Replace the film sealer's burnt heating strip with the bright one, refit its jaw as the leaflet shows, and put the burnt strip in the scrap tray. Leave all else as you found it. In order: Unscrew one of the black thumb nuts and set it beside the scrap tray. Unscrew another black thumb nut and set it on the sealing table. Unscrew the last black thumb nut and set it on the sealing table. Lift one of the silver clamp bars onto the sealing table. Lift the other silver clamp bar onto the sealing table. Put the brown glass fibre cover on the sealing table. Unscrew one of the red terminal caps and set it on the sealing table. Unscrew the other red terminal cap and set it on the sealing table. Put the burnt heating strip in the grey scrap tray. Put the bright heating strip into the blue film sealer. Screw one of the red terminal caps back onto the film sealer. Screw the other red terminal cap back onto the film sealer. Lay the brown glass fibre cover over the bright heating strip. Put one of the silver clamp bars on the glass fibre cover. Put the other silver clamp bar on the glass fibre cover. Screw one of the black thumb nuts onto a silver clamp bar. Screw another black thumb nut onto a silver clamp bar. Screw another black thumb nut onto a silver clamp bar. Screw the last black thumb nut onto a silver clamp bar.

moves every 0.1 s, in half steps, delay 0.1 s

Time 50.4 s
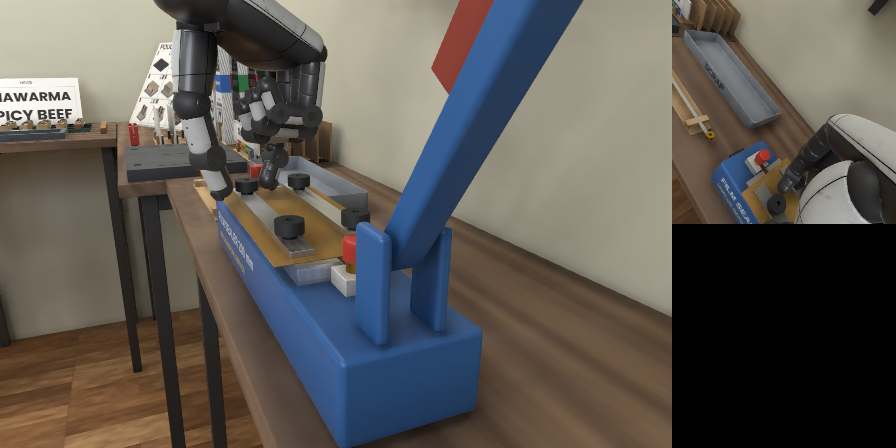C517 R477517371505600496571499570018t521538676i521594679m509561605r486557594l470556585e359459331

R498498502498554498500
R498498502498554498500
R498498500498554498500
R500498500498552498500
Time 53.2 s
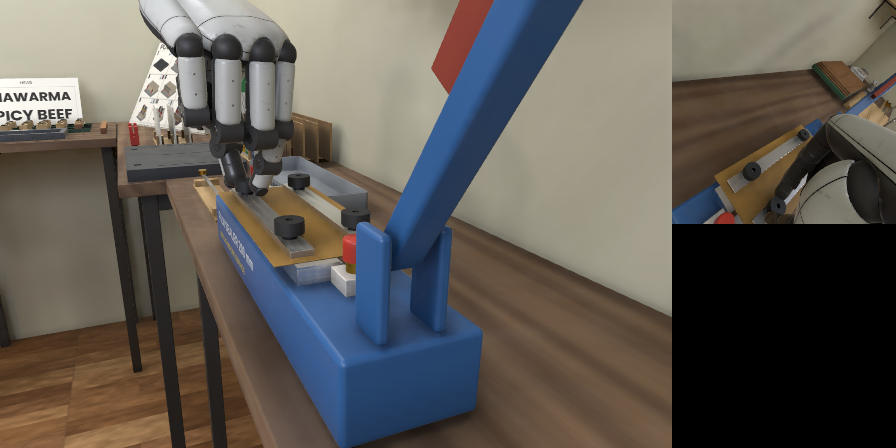C517 R479517373495600492579499439006t522547676i522585678m509562603r486557591l470556583e368458330

R496496497503420496500m500500495r500500496l501501496
R496496497503428496500r500500496
R496498499502436498500m500500496r500501496l500500497
R498498500502442498500m500500496r500501496l500500497
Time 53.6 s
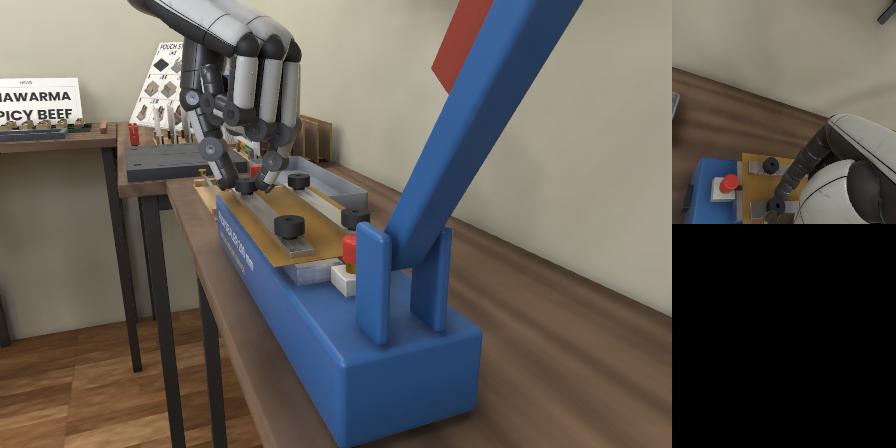C517 R478517373500600491600499493005t522548677i522585679m509562598r486557586l471557578e355460324

R498498498502446498500
R498498498502448498500m500500496r499501496l500501497
R498500498504448499500
R498498498504446499500m500501496r499501497l500501498
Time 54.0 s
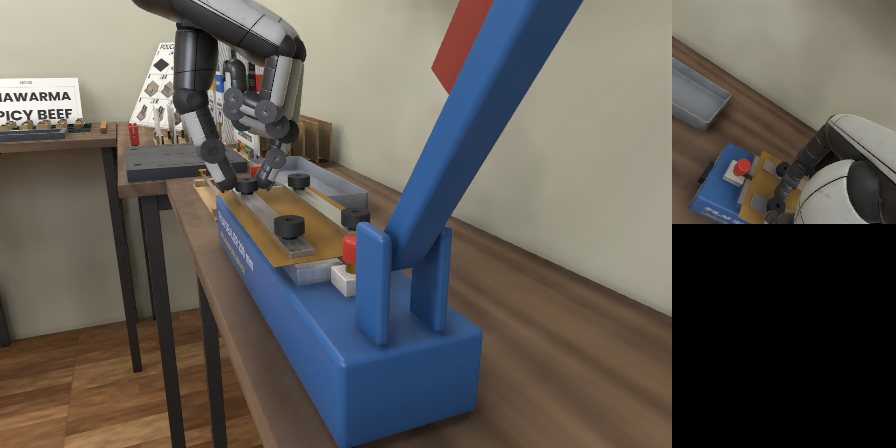C517 R477517373504600492594499533005t522548677i522585678m509563593r486558582l470558574e351461326

R498498498502446500500m500501497r500502498l500501498
R500498500502446500500
R500500500502442500500
R500498498502440500500
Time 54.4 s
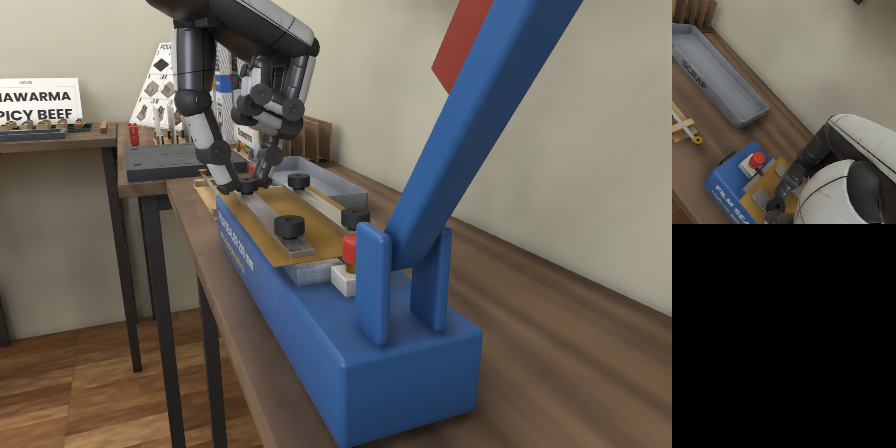C517 R477517372507600494573499568006t522547677i523585678m509564589r486560579l469559572e355460330

R500498498502438502500
R500500498502432502500
R500498498502428502500
R500498498502430502500
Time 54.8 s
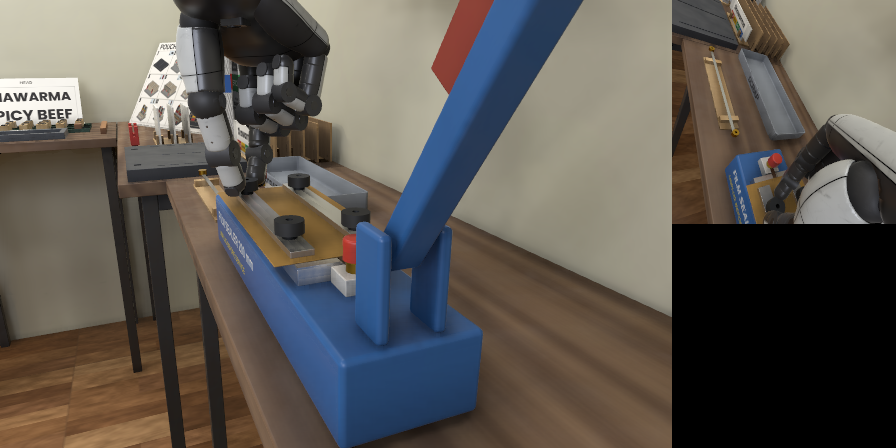C517 R477517371510600498532499595006t522547677i523585678m509564589r486560579l469559572e367458332

R500500498501442504500
R500500498501458504500
hold
R500500498499496504500t499508497r499501500
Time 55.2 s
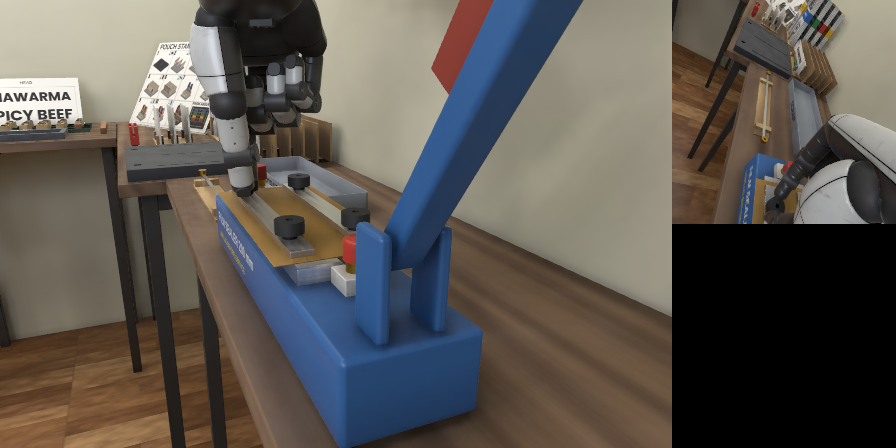C517 R477517370509600503495498600006t523547677i523585678m509564589r486560579l469559572e381458333

hold
hold
R498498498500500500500
R498496498
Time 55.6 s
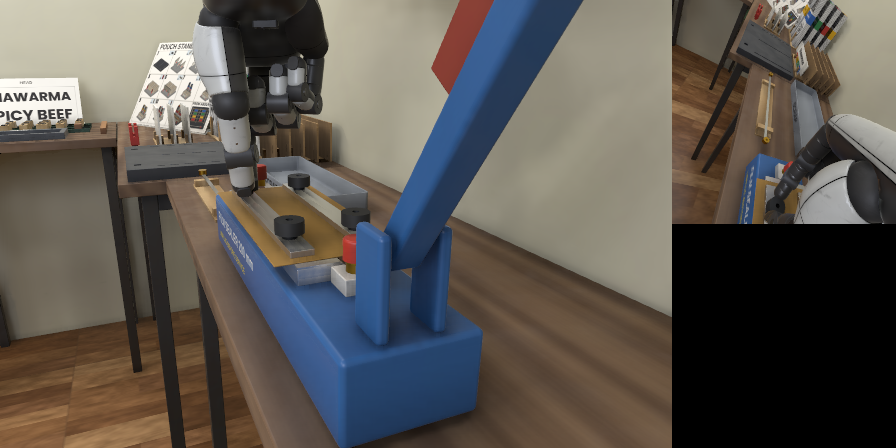C517 R478517370508600502495498600006t522547676i523585678m509564589r485561579l469559572e383459333

R498494498
R498494498
hold
hold
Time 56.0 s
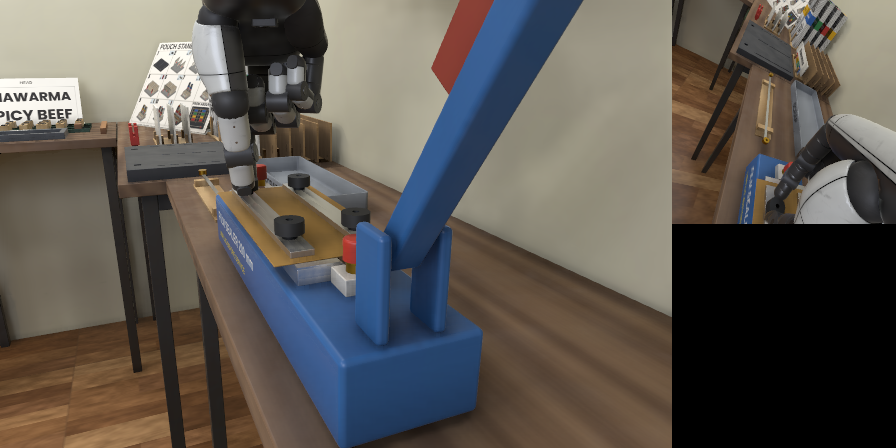C517 R477516370508600502495498600005t522548676i523585678m509564589r485561579l469559572e382459333

hold
hold
hold
R498498500
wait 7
Rt500505499i501492498
Rt500502500i500498500
Rt500499500i500501500
Rt500499500i500501500
Rt500498499i500502499
R500500500t500498500i500502500
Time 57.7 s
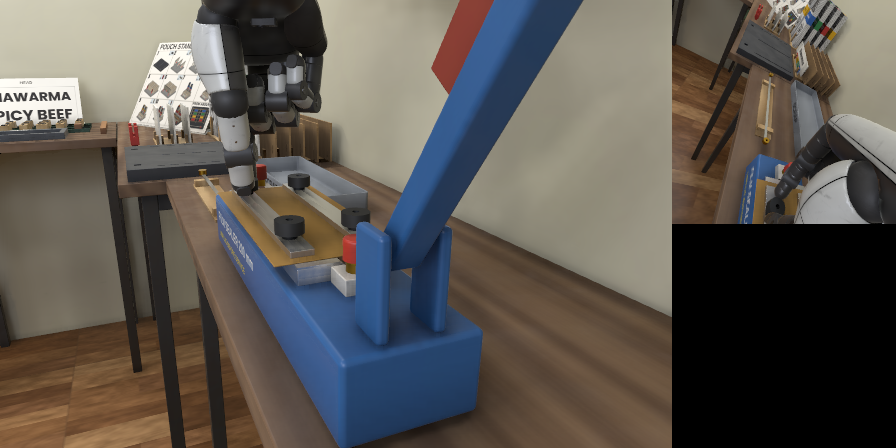C517 R477516370508600502495498600008t521546676i522587679m509564589r485561579l469559572e382459333

Rt500494500i499507499m500500503r500499502l500499502
Rm500499507r500498506l500498505
Rm500499505r500499504l501497508
Rm500499509r500498509l501499505
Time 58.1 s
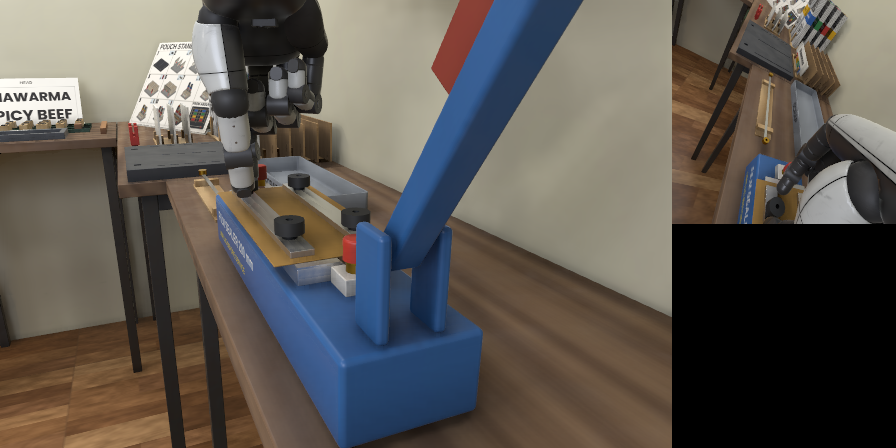C517 R477516370508600502495498600016t521541676i522593678m509563593r486559582l469558574e382459333

Rm500499508l501500504
R498500498m500500507r500499507l501500502
R498500498500504500500r500500503l500500502
R500500498500522500500m500500503r500500502l500500502
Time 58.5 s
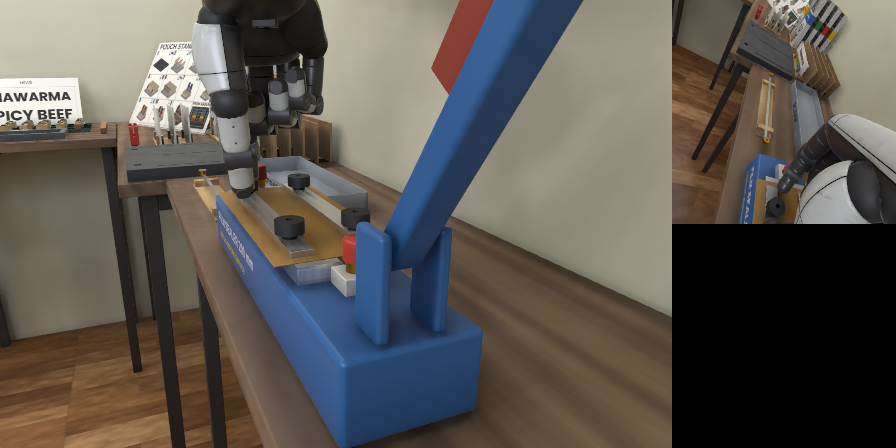C517 R477517370508600502495498600017t521540676i522595678m509561603r486557592l470556581e382459333

R500500500500542500500l500500502
R498498500500562498500
R498498500500574498500l501499501
R498496500501572496500l501499501
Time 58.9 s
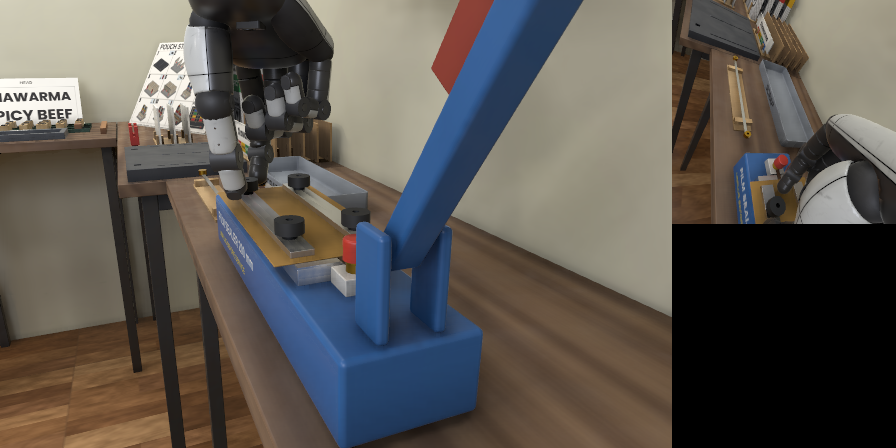C517 R477517370507600499530499595017t521540676i522595678m509561605r486557593l469556583e374458333

R498498500499566496500
R498498498499562496500
R498498498499558496500
R498498500498556498500
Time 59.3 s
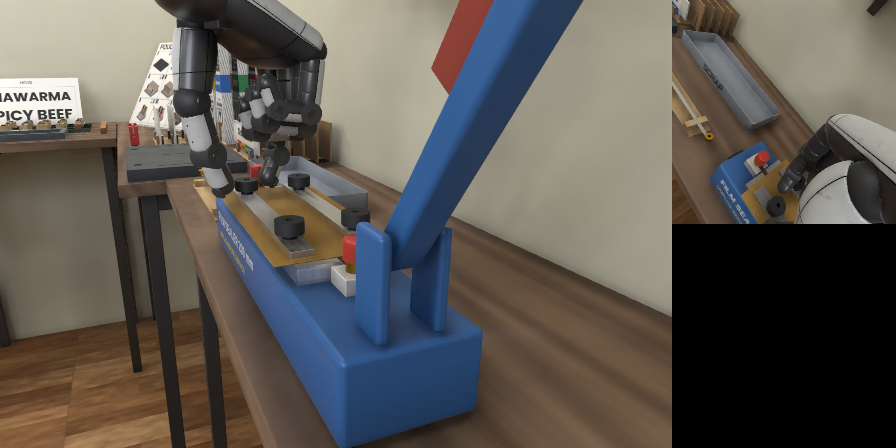C517 R477517371506600495572499570017t521540676i522595678m509561605r486557594l470555584e358459331

R498498500498556498500
R500498500498554498500
R500498500498552498500
R500498500498554498500
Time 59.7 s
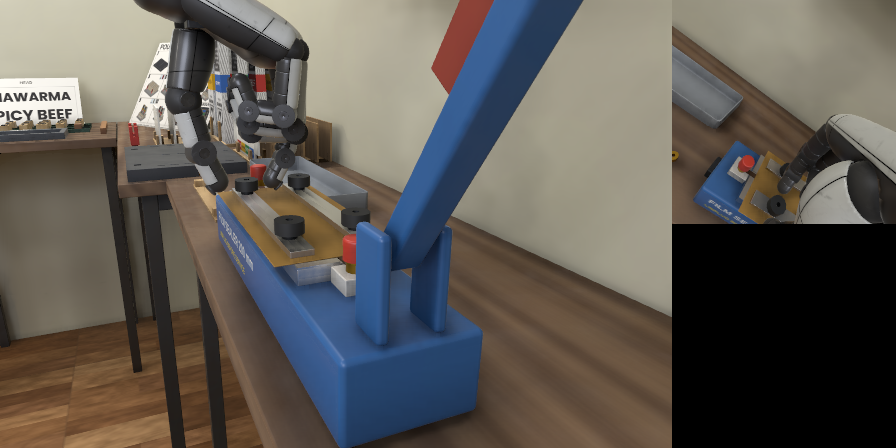C517 R477517372503600493594500534017t521540676i522595678m509561605r486557594l470555584e351460327

R500498500498554498500
R500498500498556498500
R502500500498562500500
R502498500498570500500
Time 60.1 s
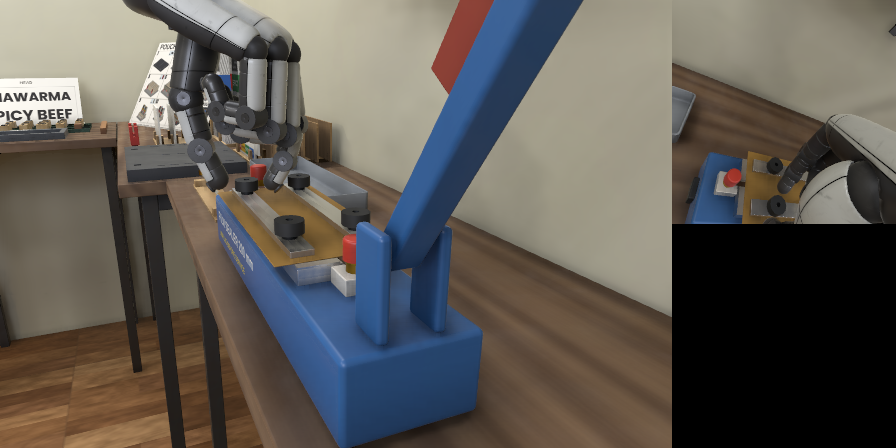C517 R478517373501600493600499493017t521540676i522595678m509561605r486557594l470555584e352460324

R502498500498580500500
R500500498496588501500
R502500498495588503500
R502500500498572502500
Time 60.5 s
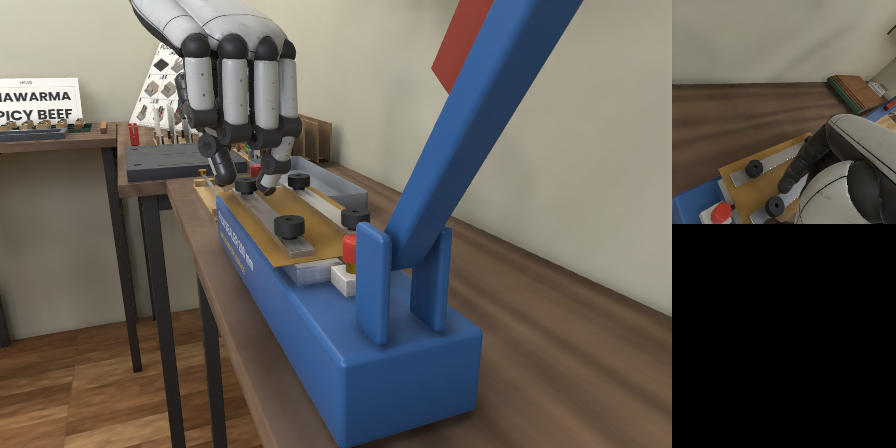C517 R479517373497600494577498437017t521540676i522595678m509561605r486557594l470555584e363458327

R500502502498548502500
R500502500497522504500
hold
hold
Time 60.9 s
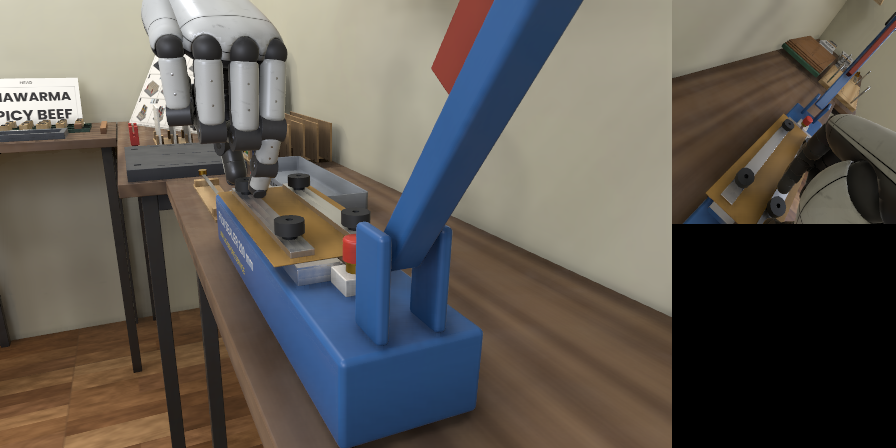C517 R480517373495600494555498416017t521540676i522595678m509561605r486557594l470555584e374458334

hold
Rt500503500i500497500
Ri500496500
hold
Rt500503500i500496500
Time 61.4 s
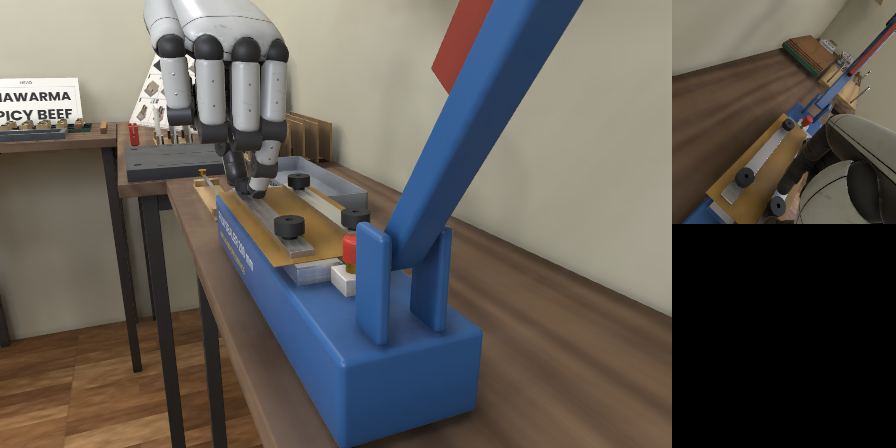C517 R480517373494600494555498416014t521542676i522592678m509561605r486557594l470555584e375458335

Ri500496500
Ri500496500
Rt500503500i500496500
Ri500496500
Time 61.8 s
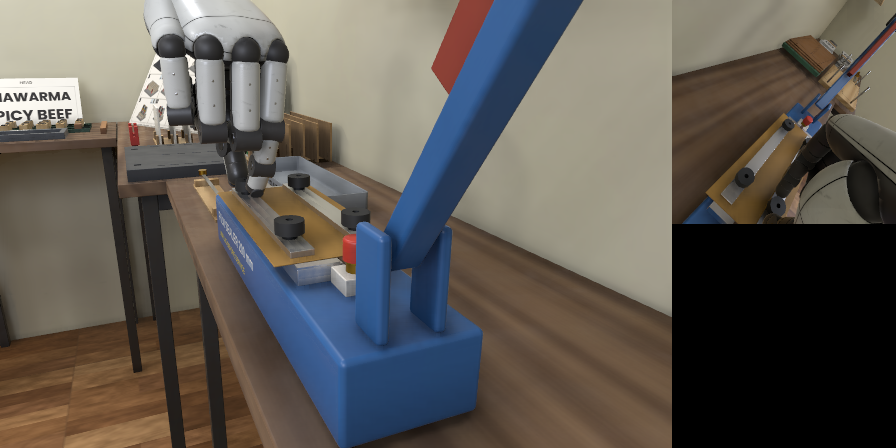C517 R480517373494600494555498416009t521544676i522588678m509561605r486557594l470555584e375458335

Rt500499500i499500500
Rt500501500i500497499m500501499
Rt500506499i501493498m500500496r500500496l500501497
Rt501509498i502490497m500499495l501501496
R498498498m500500495r500500496
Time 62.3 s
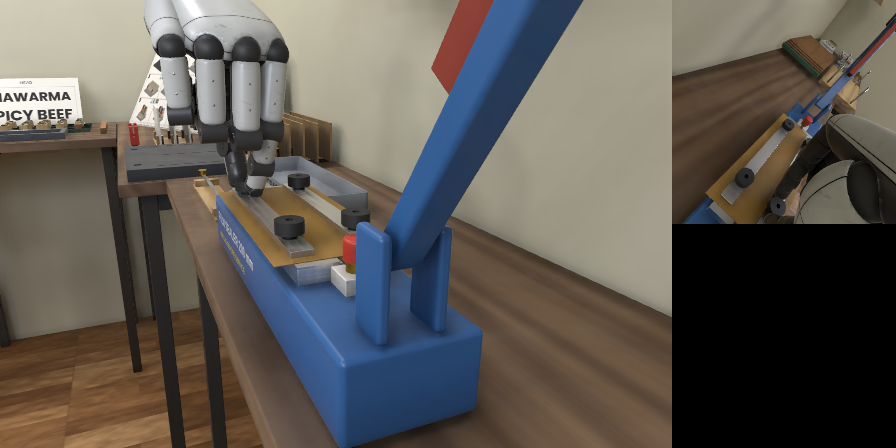C517 R480517373494600494555498416007t521546676i522586678m509562604r486557593l470556583e375458335

R500494498t501509498i501490498m500500495r500500496l501501497
R500490498500492500500m500500496r500501496l501501497
R500492500500474500500i501491497m500500496r500501496l500501497
R498494500500450498500t501511497i502489496m500500496r500501496l500501497
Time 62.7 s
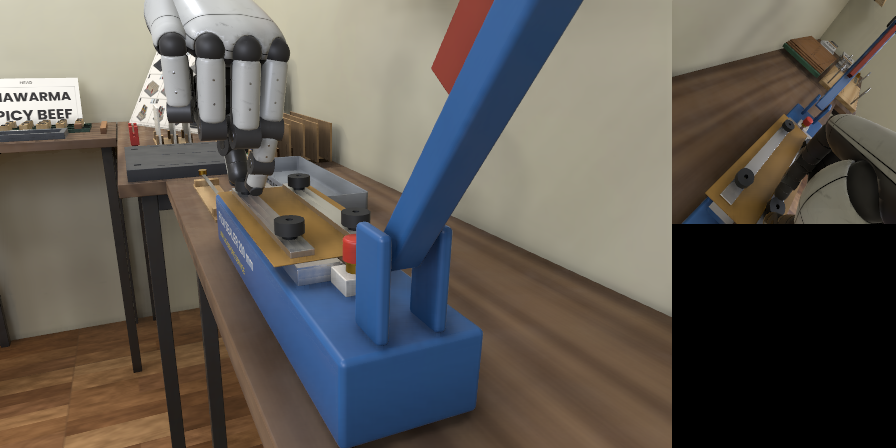C517 R480517373494600494557498418006t521546676i522584678m509562597r486557587l470557578e374458334

R498494498502424498500i502489497m500500496r500501496l500501497
R498494498502410498500m500500496r500501496l500501497
R498494498502412498500
R498496498502422498500m500501497r499502498l500501498
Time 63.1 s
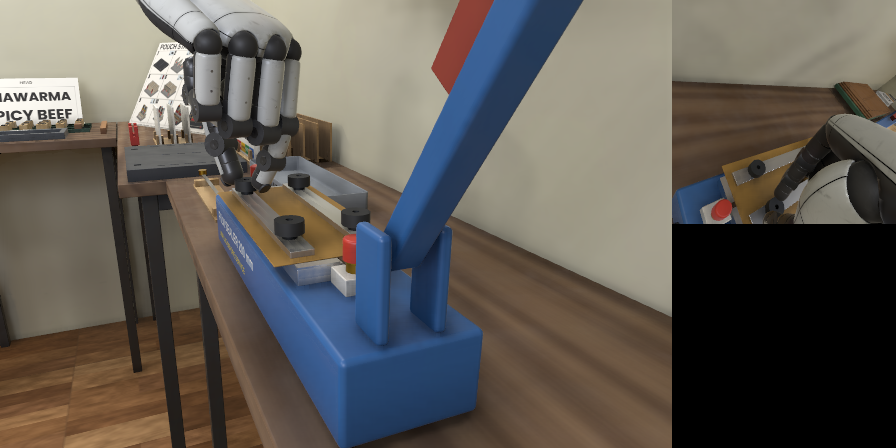C517 R479516373497600491590499456005t522547676i523584678m510562592r486559582l470559574e362459326

R496498497503432496500
R496498497503440496500
R496498497502444498500t499509498m499501499r500501499
R498498498504446499500
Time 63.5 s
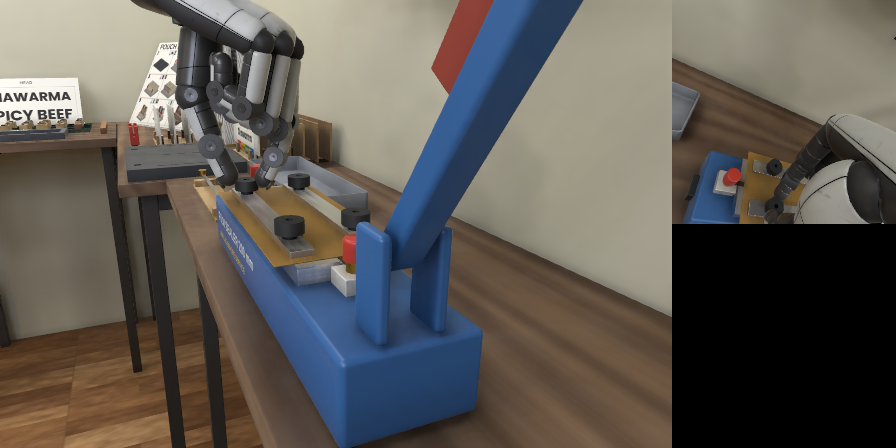C517 R478516373501600491600499508004t523548676i522585679m510563590r485560580l469560572e352460324

R498498498504446499500
R498500498502446498500
R498500498502446500500
R498498498502446500500
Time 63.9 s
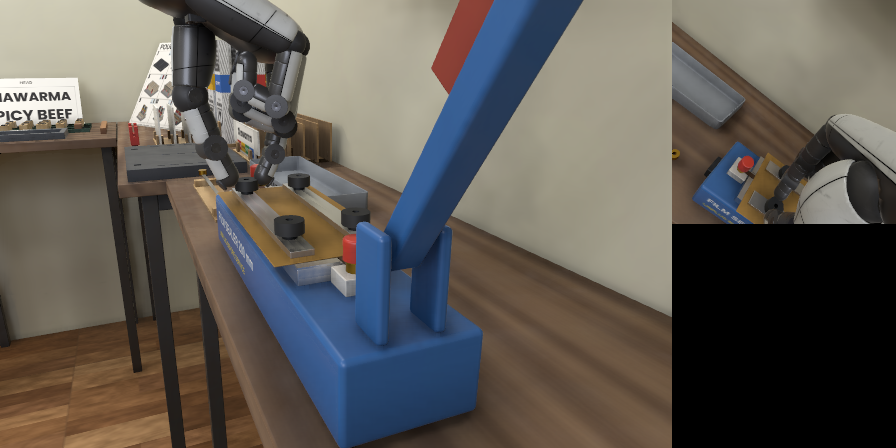C517 R477516372505600493588499547004t522549676i522585679m509564589r486561580l469560572e352460328

R498500498502442500500
R498500498502440502500t499507498i502487496
R500500498502438502500t499502499i501492497m500500502r500500501l501499501
R498502498502432502500m500499504r500499502l501499502
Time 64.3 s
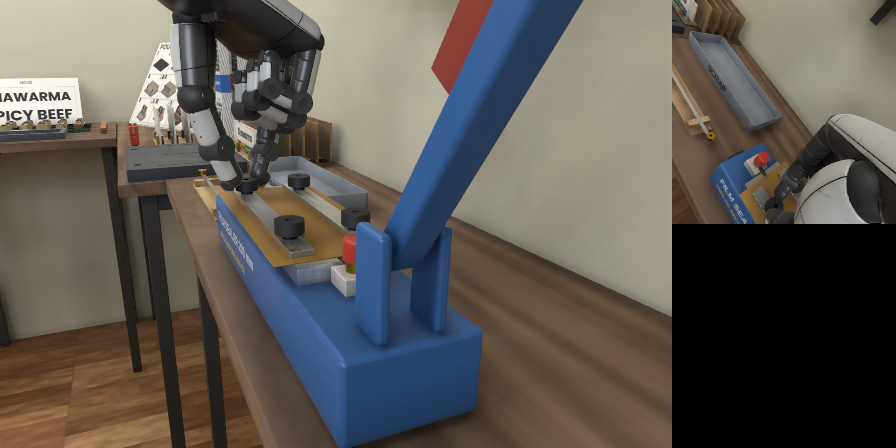C517 R477516371508600495561499580003t522550676i523585679m509564589r486561580l469560572e359459331

R498502498502428502500i501491497m500499504r500499503l501498503
R500500498501430504500m500499503r500499503l501499503
R500500498501438504500m500500502
R500500498501458504500m500500502
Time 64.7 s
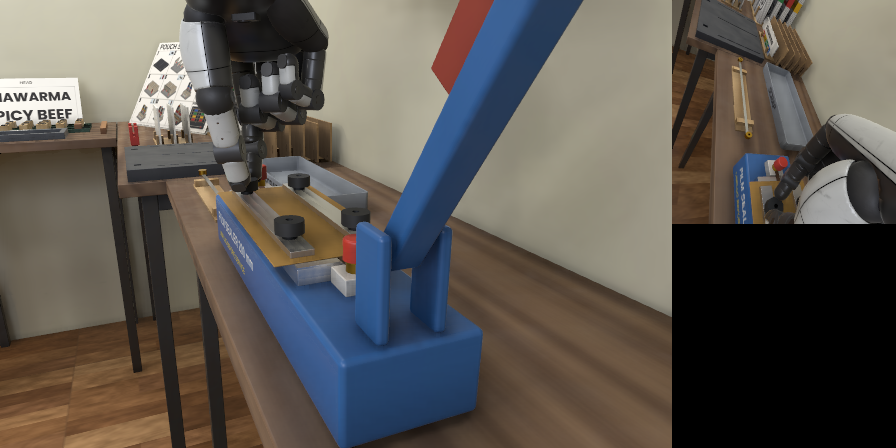C517 R477516370510599500513498599003t522549676i522585678m509563593r486559583l470558575e375458333

R500502498499482504500
R498502498499496504500i501492498
hold
hold
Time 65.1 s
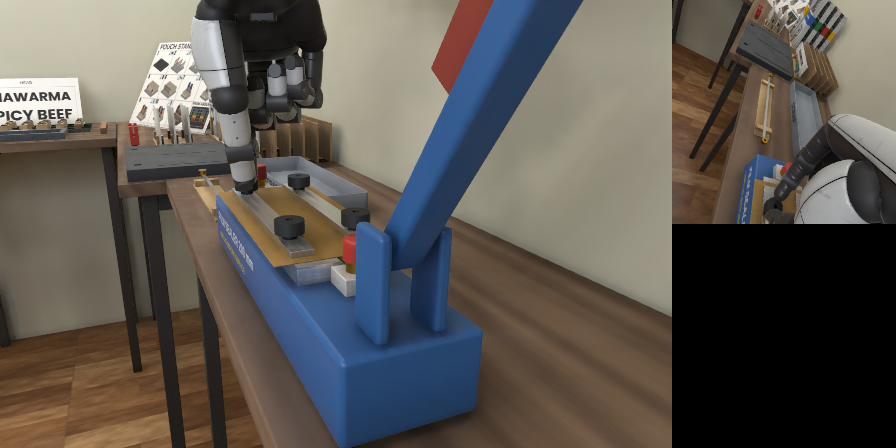C517 R478515370509600502494498600003t522549676i522584678m509562595r486559584l470558576e382459333

hold
R498498500500500500500
hold
R498500498
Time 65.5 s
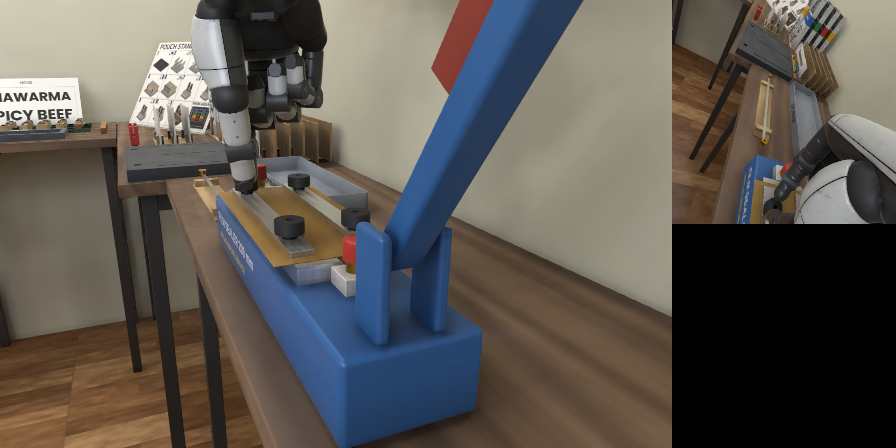C517 R478515370509600503494498600002t521550676i523582678m509562595r486559584l470558576e382459333

hold
Rt501502500i501495499
Rt500501500i500498499
Rt500499500i500500499
Rt500498500i500501500
Rt500497500i500501500
Rt500497500i500502500
Rt500496500i499504500
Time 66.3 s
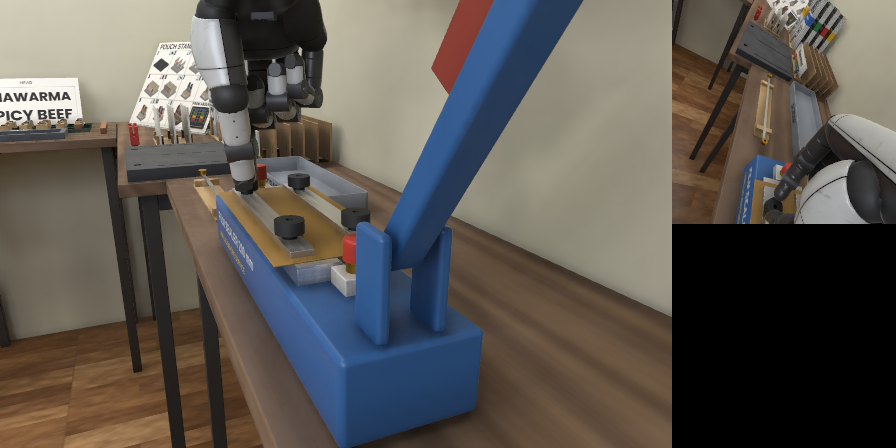C517 R478515370509600503495498600004t521548676i523584678m509563595r486559584l470558576e382459333

Rt500492500i499510500m500500503r500499503l500498503
Rt500494501i498511500r500501505l501497504
Rt500496501i499506500m500500503r500500505l501498504
Rm500500503l501499503
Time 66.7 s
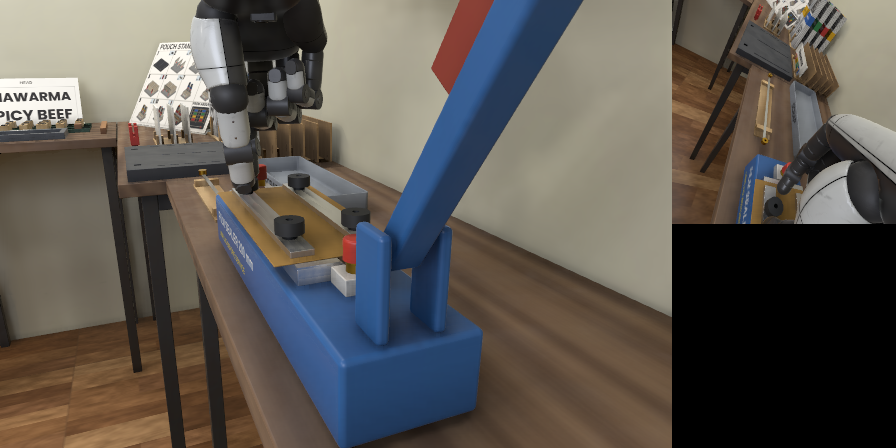C517 R478515369509600503495498600017t521540676i521595678m509563598r486559588l470555580e382459333

R500502500t500499500i500499500m500500503r500500503l500500503
R498508498m500500503r500500503
R498508498500514502500m499500503r500499502l500500502
R498502498500536502500m499500503r500499501l500501502
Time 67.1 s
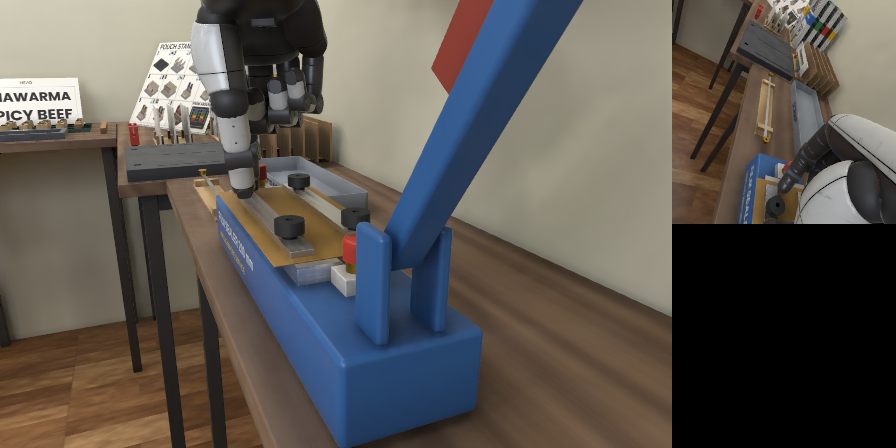C517 R478517369508600502496498600018t521539676i521595678m509562601r486559592l470555583e382459333

R498498500500554500500i500499500m500500503r500499501
R498496500500568498500m500500503r500499501
R498498500500574498500
R498498500499570496500
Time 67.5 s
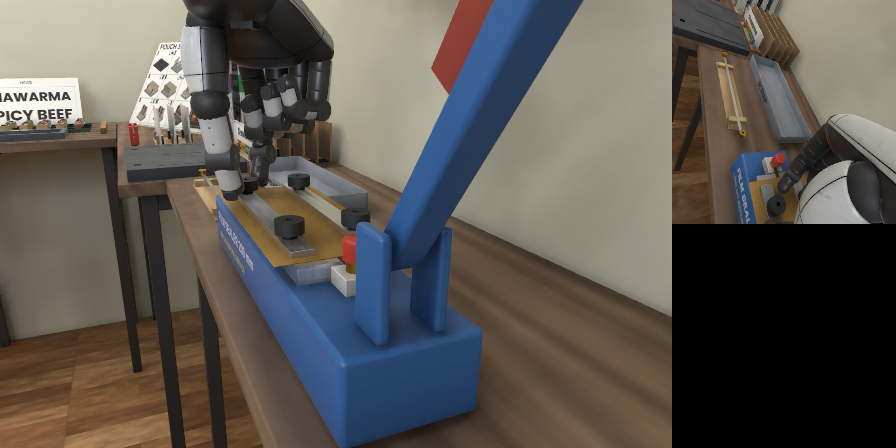C517 R477517370506600498538499593018t521539676i522595678m509562605r486557593l470556585e371458332

R498498500499564496500
R498496500501560496500
R500498500501558496500
R500498500498556498500
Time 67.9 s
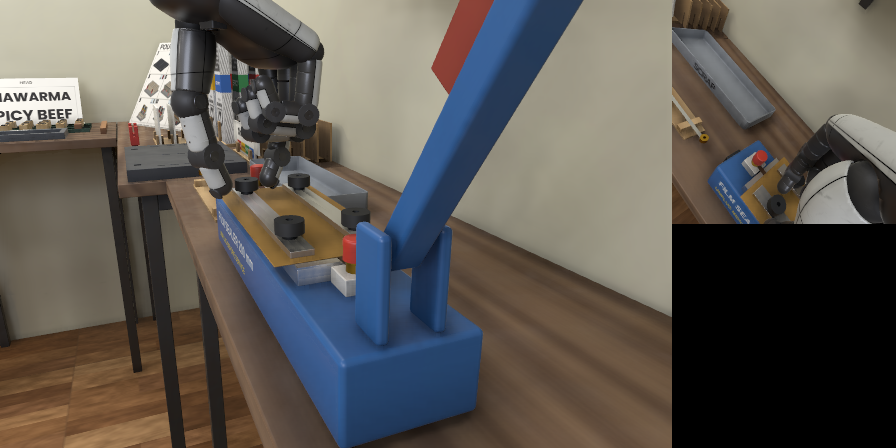C517 R477517371505600496576499565018t521539676i522595678m509562605r486557594l470556585e357459330

R498498500498554498500
R500498500498554498500
R500498500498554498500
R500498500498554498500
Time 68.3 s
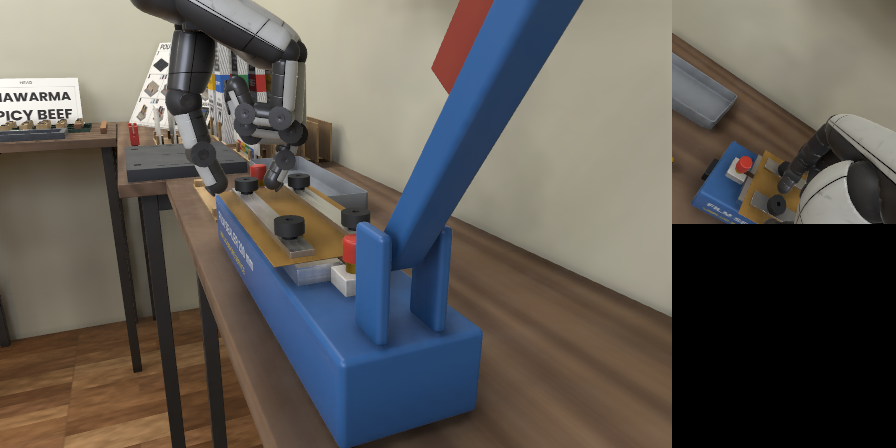C517 R477517372503600494596499529018t521539676i522595678m509562605r486557594l470556585e351460327

R500498500498552498500
R500498500496556499500
R502500500496566499500
R502500500498572500500
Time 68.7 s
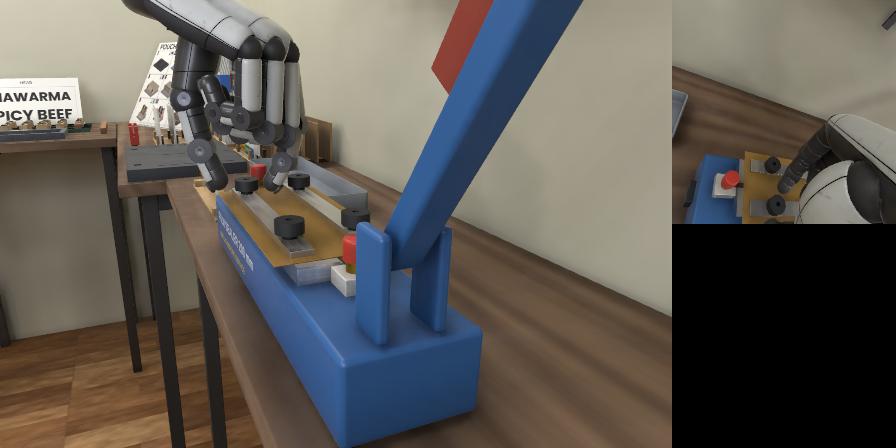C517 R478517373500600493599499487018t521539676i522595678m509562605r486557594l470556585e353460323

R502500500498580502500
R502498502498590502500
R502500502498584502500
R500500502498564502500
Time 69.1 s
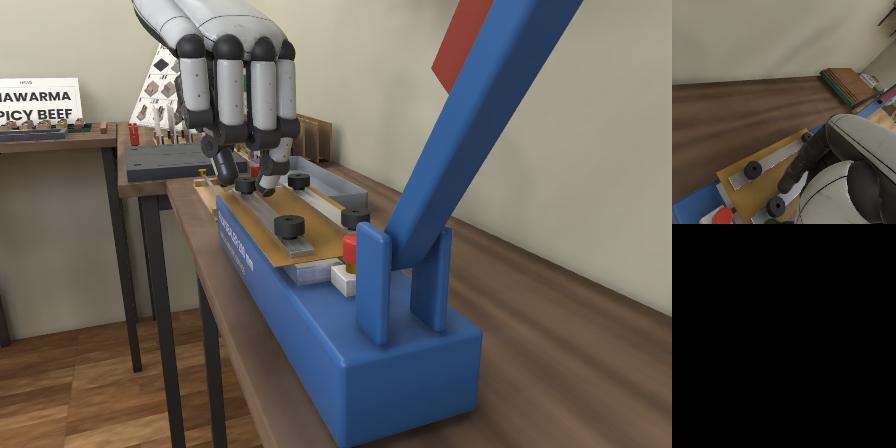C517 R479517373497600494573498432018t521539676i522595678m509562605r486557594l470556585e365458328

R500500500497538504500
R500500500497514504500
hold
hold
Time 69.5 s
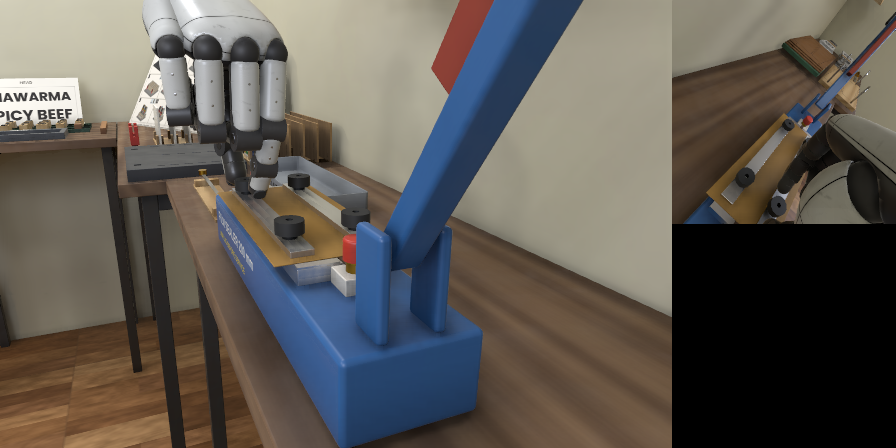C517 R480517373495600494555498416018t521539676i522595678m509562605r486557594l470556585e374458335

Rt501501500
Rt501505500i500496500
hold
Rt500504500i500495500
Rt500503500i500495500
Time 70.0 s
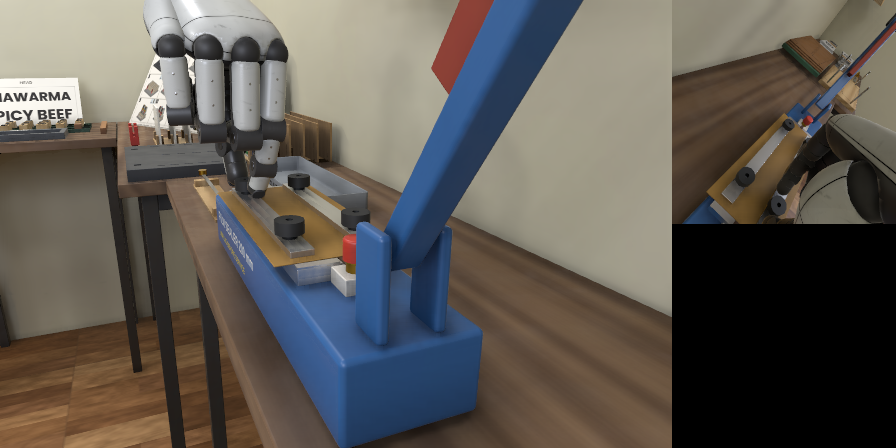C517 R480517374494600494555498417012t522543676i522592678m509562605r486557594l470556585e375458335

Rt499503500i500495500
Rt499504500i500495500
Rt500504500i500499500
Rt500501499i500497499
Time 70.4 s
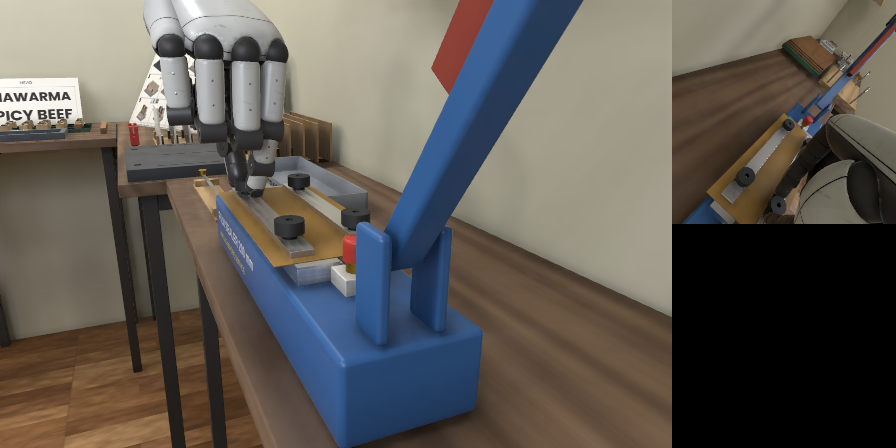C517 R480517373494600494555498417007t521546677i522587679m509562606r486557594l470556585e375458335

Rt501505498i501493498m500500497r500500498l500500498
Rt501508497i502489497m500499495r500500496l501500496
R498500498500486500500t501509498r500500496
R498498498500466500500m500500495r500500496l501501496
R498498498502440500500m500500495r500500496l501501496
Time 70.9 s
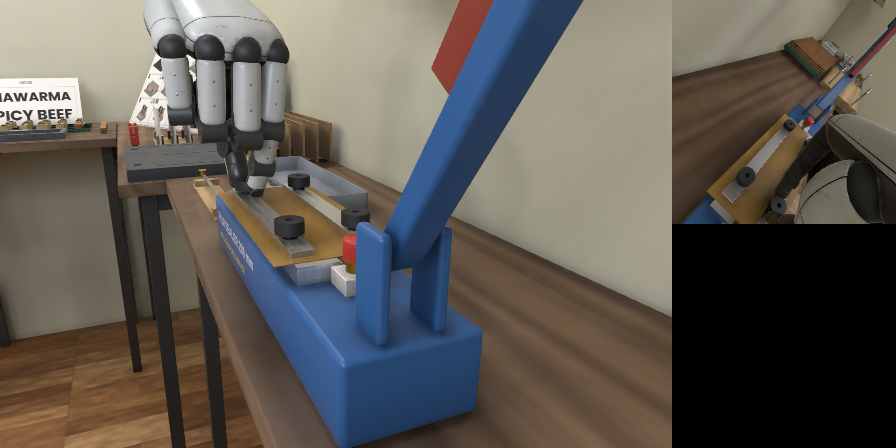C517 R480517373494600493559498419005t522547676i523586678m509561601r486557590l470556581e374458334

R498498498502416500500m500500496r500501496
R498498498502410498500m500500496r500501496l500501497
R498498498503422496500m500500496r499501496l500500497
R498498498503428496500m500500496r499501496l500501497
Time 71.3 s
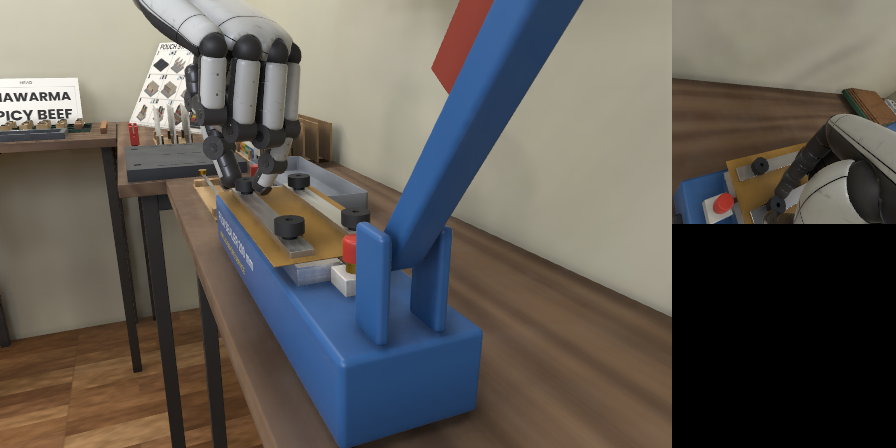C517 R479517373497600491592500462005t523547676i523586678m509562596r486558585l471557577e360459326

R498500498502436498500m500500496r499501497l500501497
R498498498502442498500
R498500498502446498500t499508498m500501497r500502498l499501498
R498500498504448499500
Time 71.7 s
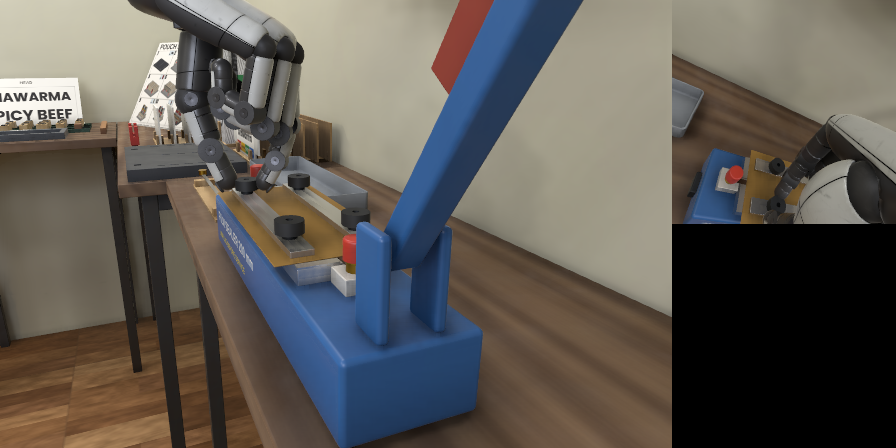C517 R478517373501600491599500510005t523548676i523586678m509562591r486559581l470558573e352460324

R498500498504446499500
R500500498502446498500
R500500498502448500500
R500498498502446500500
